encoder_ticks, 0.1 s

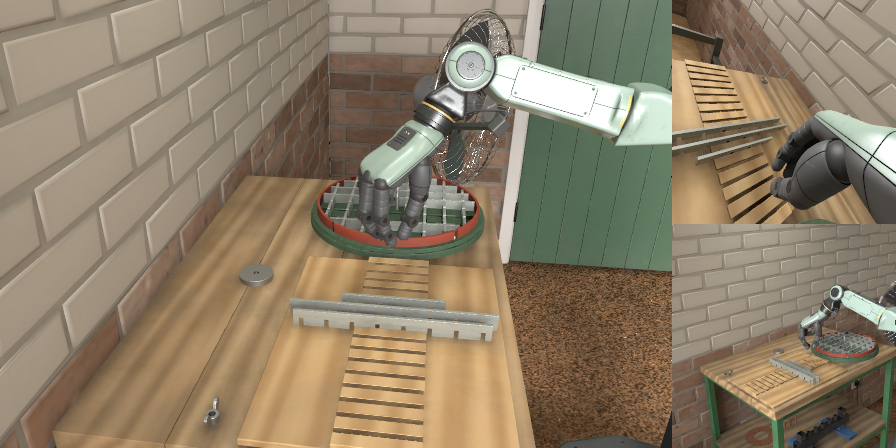R joints 19 1 104 21 -74 -36, 553 -73 90, 0 -1 -100, 96 29 0, 8, tips 19 42 149, 30 70 150, 8 69 150, -13 49 79. Torso joints 823. Base. Camera 776 733 514, -14 -88 -44, -99 16 -1
2265,2056,3229,2289,1205,1636,8,19,42,149,30,70,150,8,69,150,-13,49,79,823,0,0,2048

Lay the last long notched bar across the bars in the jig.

2267,2076,3202,2341,1173,1545,8,20,42,149,30,69,150,8,69,150,-13,49,79,823,0,0,2048
